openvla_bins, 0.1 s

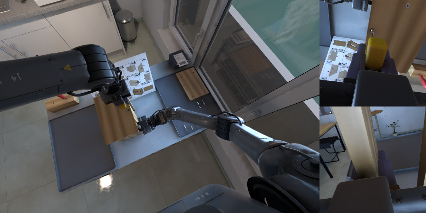R -174 139 769, -93 36 -12, -38 -87 31, 20. L -157 -19 575, 0 33 94, -93 36 -13, 26. Base. Camera 963, 0 -33 -94

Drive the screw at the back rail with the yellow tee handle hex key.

128 128 128 128 128 128 1 128 128 128 128 141 167 0 128 128 128
